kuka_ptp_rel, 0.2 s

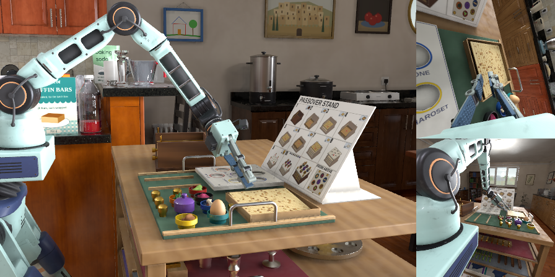R joints 3 49 6 94 -81 51 54, 643 -189 64, 29 -72 -63, 3 -66 75, 17. Torso joints 377. Base. Camera 277 -1269 376, 22 96 -17, 97 -23 1

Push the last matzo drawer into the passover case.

PTP_REL {A1 -0.26, A2 -0.47, A3 0.18, A4 0.21, A5 0.41, A6 0.35, A7 -0.22}
